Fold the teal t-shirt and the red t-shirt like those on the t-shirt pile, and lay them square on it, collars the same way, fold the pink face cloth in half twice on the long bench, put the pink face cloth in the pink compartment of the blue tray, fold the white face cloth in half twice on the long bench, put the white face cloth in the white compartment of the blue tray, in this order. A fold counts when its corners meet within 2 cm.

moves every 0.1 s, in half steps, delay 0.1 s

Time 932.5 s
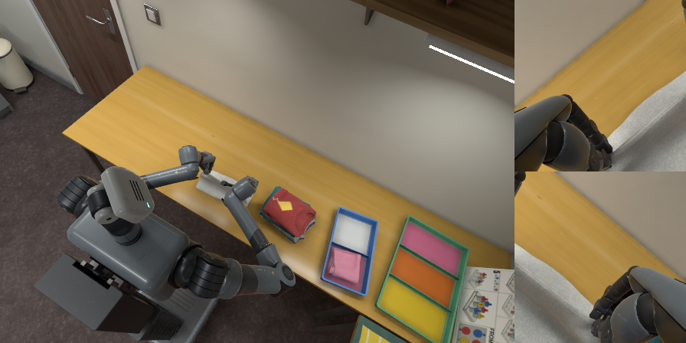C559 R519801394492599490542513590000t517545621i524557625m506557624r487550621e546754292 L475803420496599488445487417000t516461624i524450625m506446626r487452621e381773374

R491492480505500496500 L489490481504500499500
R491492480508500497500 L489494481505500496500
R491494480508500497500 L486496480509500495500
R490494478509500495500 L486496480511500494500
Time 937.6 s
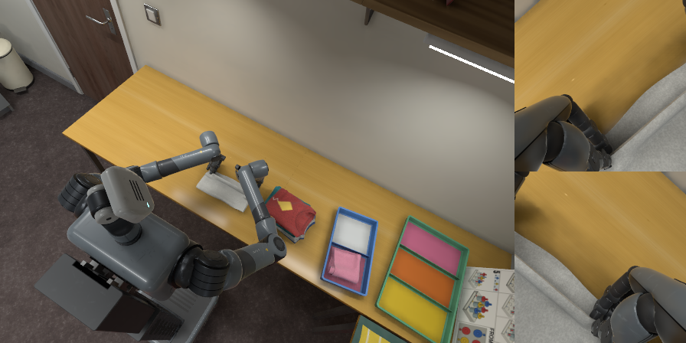C559 R525817403475585454535553577000t517545621i524557625m506557624r487550621e540753316 L480819429474585454453448429000t516461624i524450625m506447626r487452621e405765386

R506500504t504521490i499482492m500490496r500502500 L500500506t505469485i499517492m500511494r500498500
R506500504t501504498i499493497m500497498r499506500 L500500506t502485495i500506498m500505497r500496500
R505498502t500490502i500502499m500503500r499508500 L500498506t501503499i501493499m500495498r499493499
R507494502t500490503i500501500m500502500r499507500 L500496506t501499499i500496500m500500498r500496500
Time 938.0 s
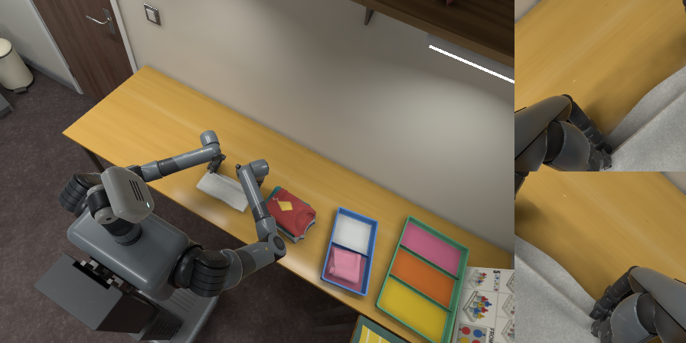C559 R525817403475585454535553577000t517544621i524558625m506557625r487552621e540752317 L481819430474585454453448429000t516461624i524449625m506446626r487451621e405765386

R505494502t500485502i501506499m500507500r499509500 L499494504t501504499i501492498m500495498r499492500
R501494504t500492501i500504500m500503500r500504500 L501492504t501502500i500496499m500498500r500496501
R499494504t500492500i501507500m500507500r499508500 L503492503t501509499i501490498m500493500r499492500
R502494506t500499500i500502500m500502500r500503500 L504494505t500504500i500496500m500497500r500496500
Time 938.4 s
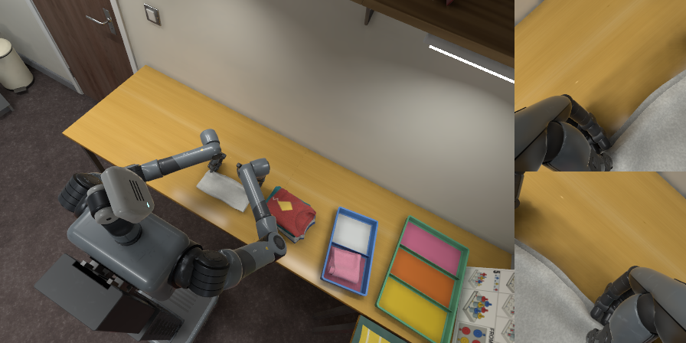C559 R526816404475585453536553577016t517530624i525562624m506563624r486562621e540752318 L481817431474585454453448429005t517464623i525441624m506442624r487443621e406764387

R503494508t500497500i500504500m500505500r500505500 L505494507t500508500i501494501m500492500r499492500
R503494509m500502500 L506494511t499504501m500495501
R507494512502500499500t500497500i500504500m500503500r500503500 L507496512502500499500t500506501i500495501m500493501r499493500
R508496516504500499500r500502500 L509494514t500503500i500498500m500497500r500497500
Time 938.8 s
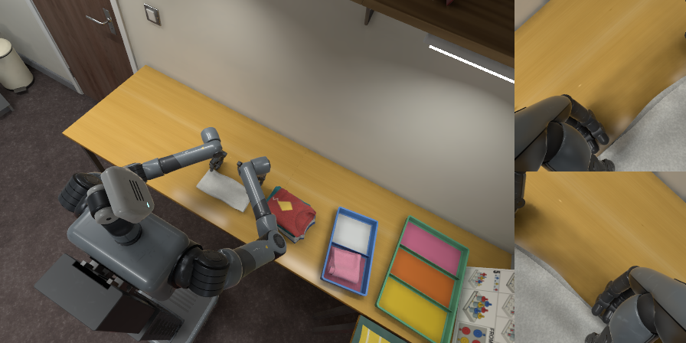C559 R527815406475585454536553577024t517527624i525567624m506567624r486567621e540751319 L482816433474585454453448429020t517471623i525434624m506435624r486435621e407763388

R509496518t500498500m500502500r500502500 L510494516504500499500t500503500i500497500m500497500r500497500
R509496518503500497500t500498500i500501500m500502500r500502500 L509494518i500499500m500499500r500499500
R511496517505500496500i500501500 L509494518503500497500t500502500i500498500m500498500r500498500
R508494516506500498500t500498500i500502500m500502500r500502500 L508492516505500496500t500502500i500498500m500498500r500498500
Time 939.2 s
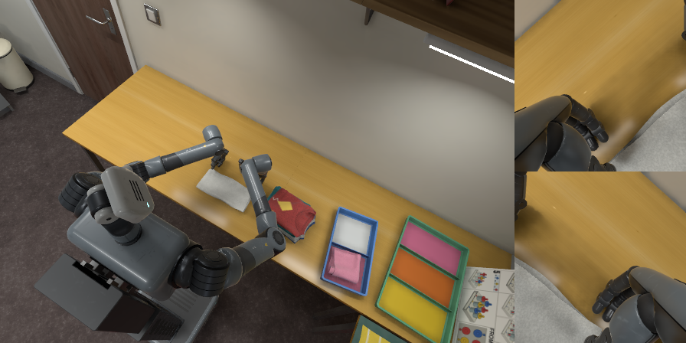C559 R529814409476586455536551578028t517524624i526569624m506570625r485570621e539750322 L484815437475586456452449428027t517475624i526431625m506431625r485431621e409761390

R507492512506500498500m500501500r500501500e506490504 L507492512505500496500t500502500
R505490509506500498500t500498500i500502500m500502500r500502500 L505492509506500498500t500502500i500498500m500498500r500498500
R504488505506498498500t500498500 L503488508508504497500t500502500
R505484502507494495500t500497500i500502500m500502500r500502500 L502484506507506495500t500502500i500498500m500498500r500498500
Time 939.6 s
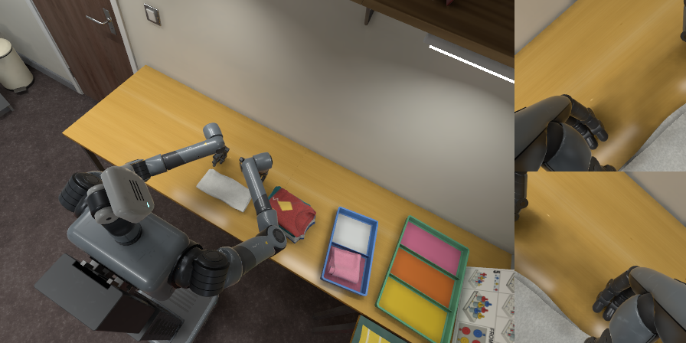C559 R530813412477588459537547580032t517523624i526571624m506571625r485572621e540749323 L485814440477588459451453427032t517477624i526429625m506429625r485429621e410760390

R504478501509488495500i500502500m500502500r500502500 L501478504509510495500t500503500i500498500m500498500r500498500
R502472499511484494500t500497500i500502500m500502500r500502500 L501472502511516494500i500498500m500498500r500498500
R502470499511482494500i500502500m500502500r500502500 L499468503511520494500t500503500i500498500m500497500r500497500
R503472501511482494500t500498500i500502500m500502500r500502500 L496468501511520494500i500498500r500498500e476496509
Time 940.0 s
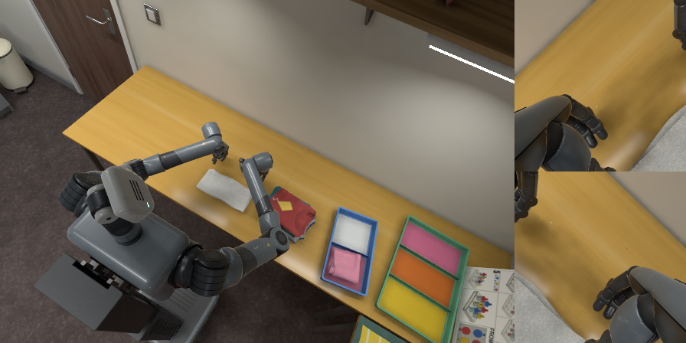C559 R531808413484591463532540586037t517520624i526574624m506574625r485574621e542748320 L486809441477592467444460428037t517480624i526427625m506427625r485426621e407761391

R503474501509482495500t500498500i500502500m500502500r500502500 L498470501509518495500t500503500i500498500m500498500r500498500
R501474502509482495500t500498500i500502500m500502500r500502500 L497476499507516495500i500498500m500498500r500498500
R504480499508486497500 L499482498505512496500
R504486499504492499500 L500488500506508498500
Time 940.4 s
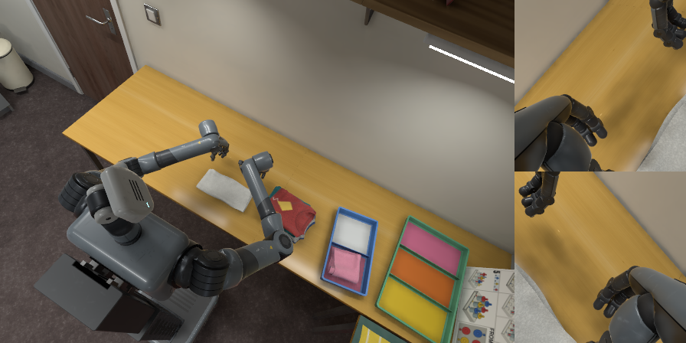C559 R532802414493595468522533592042t516517624i526576624m506576625r485576621e545746317 L485803442477594477433467434042t517483624i526424625m506424625r485424621e403760392

hold
L500498500500502500500
R500500500500500500500 L500500500
hold
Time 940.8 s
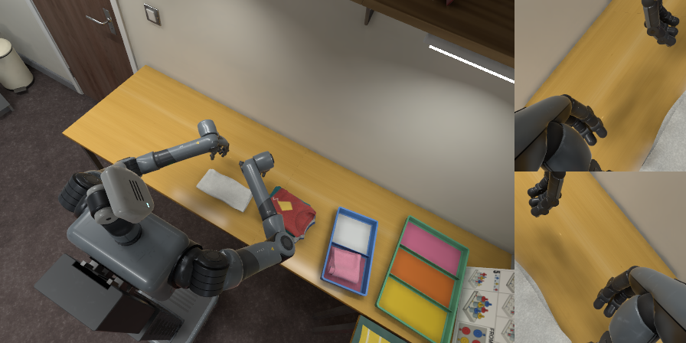C559 R533801413494595470519531593043t516517624i526577624m506577625r485577621e546745316 L485801442477595480430469436043t516483624i526423625m506423625r485423621e402760392

R500500500500498500500
R499500496500494500500 L499500496500498500500
R493500492500490500500 L497502492
R488504485500482500500 L495506487500496500500
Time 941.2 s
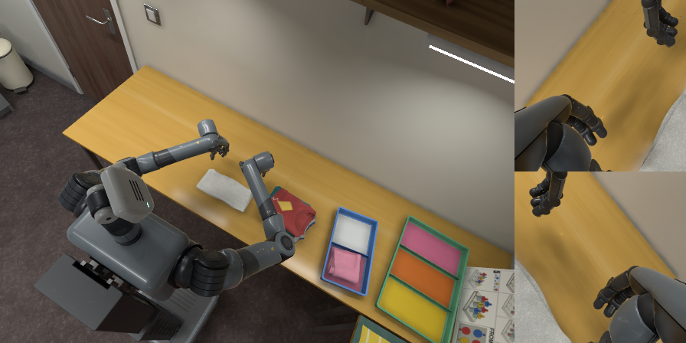C559 R533801413495595470517531594043t516517624i526577624m506577625r485577621e546745316 L485801441477595480430469435043t516483624i526423625m506423625r485423621e402760392

R484506480500472500500 L493506481501492502500
R483508476499468498500 L492506477501490502500
R483508476499466498500 L488506474501490502500
R482508475500464500500 L488506474501490502500
